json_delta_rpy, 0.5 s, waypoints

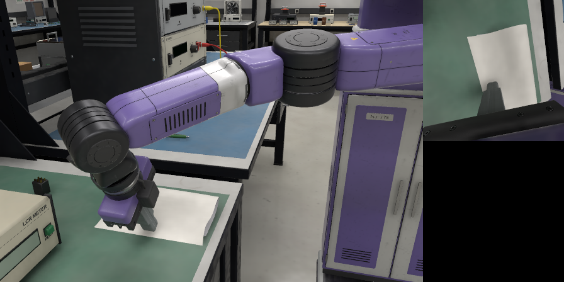R 508 -622 857, -50 0 -86, -86 1 50, 0. Camera 1025 -354 1256, -89 -25 -38, -26 96 -1

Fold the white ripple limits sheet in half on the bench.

{"arm": {"position": {"x": -2.9, "y": 0.1, "z": -0.7}, "rotation": {"roll": 0.3, "pitch": 1.2, "yaw": 0.0}, "grip": 0.14}}
